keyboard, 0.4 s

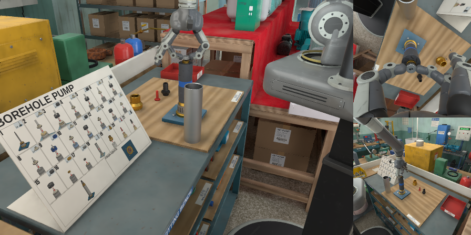R 31 293 1014, -3 100 0, -100 -3 -3, 20, tips 0 -25 158, 30 99 175, 0 18 159, -30 101 174. Base. Camera 546, 0 47 88, 100 0 0

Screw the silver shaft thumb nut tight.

> d1 w2 e44 x15 index 0 -3 2 ring 0 -3 2
